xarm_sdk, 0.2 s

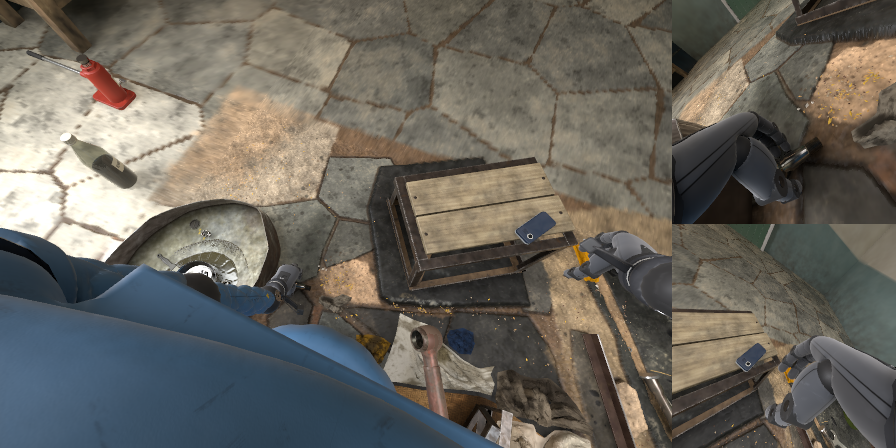R 600 -359 449, 0 0 -100, 91 -42 0, 50, tips 17 13 124, 27 80 125, 6 80 124, -13 41 66. L 362 216 19, -12 -3 -99, -98 -17 12, 44, tips 17 -14 124, 26 -74 124, 6 -76 124, -13 -40 66. Camera 294 22 964, 33 15 -93, 42 -91 0
right.set_servo_cartesian([600.0, -359.4, 448.7, -179.9, -0.1, 65.1])
right.set_gripper_position(444)
right.move_thumb(17.0, 13.5, 123.8)
right.move_index(26.6, 80.0, 124.9)
right.move_middle(5.6, 80.1, 124.4)
right.move_ring(-13.1, 40.5, 66.4)
left.set_servo_cartesian([362.2, 215.9, 19.1, 172.9, -0.2, -80.1])
left.set_gripper_position(390)
left.move_thumb(17.0, -14.4, 123.6)
left.move_index(26.0, -74.1, 124.3)
left.move_middle(5.6, -75.8, 124.3)
left.move_ring(-13.1, -39.9, 66.2)

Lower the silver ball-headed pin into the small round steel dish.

right.set_servo_cartesian([600.0, -359.1, 448.6, -179.9, -0.2, 65.1])
right.move_thumb(16.9, 13.6, 123.8)
right.move_index(26.4, 80.2, 124.9)
right.move_middle(5.6, 79.4, 124.2)
right.move_ring(-13.2, 40.6, 66.5)
left.set_servo_cartesian([361.4, 216.5, 18.4, 172.6, -0.1, -79.9])
left.set_gripper_position(349)
left.move_thumb(17.0, -16.4, 123.6)
left.move_index(26.0, -77.1, 124.3)
left.move_middle(5.6, -76.8, 124.3)
left.move_ring(-13.1, -39.9, 67.2)
